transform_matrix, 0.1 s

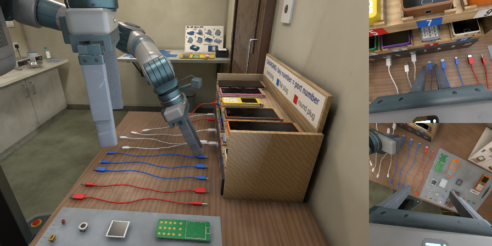R 465 -355 253, 0 0 -100, 0 -100 0, 128. L 668 -153 36, 40 -12 -91, -27 -96 1, 27. Camera 524 -717 416, 16 88 -45, 98 -18 0
right matrix: 1.000 -0.001 -0.001 0.465 -0.001 -1.000 0.002 -0.355 -0.001 -0.002 -1.000 0.253; gripper: 0.128
left matrix: 0.874 -0.270 0.404 0.668 -0.243 -0.963 -0.118 -0.153 0.421 0.005 -0.907 0.036; gripper: 0.027

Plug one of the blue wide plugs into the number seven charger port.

right matrix: 1.000 -0.001 0.000 0.465 -0.001 -1.000 0.002 -0.355 0.000 -0.002 -1.000 0.253
left matrix: 0.874 -0.271 0.403 0.668 -0.243 -0.963 -0.120 -0.153 0.420 0.006 -0.907 0.035
